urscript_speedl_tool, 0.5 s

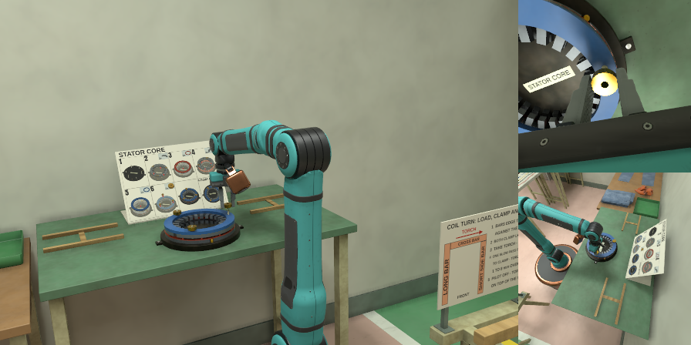R -139 539 1725, 0 100 0, 97 0 26, 28. Base. Camera 641, -1 24 97, 100 5 0

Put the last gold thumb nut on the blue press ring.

speedl(in_tool([0.003, 0.001, 0.010, 0.00, 0.00, -0.05]), a=5)
rq_move(254)
set_base([0.000, 0.000, 0.000])
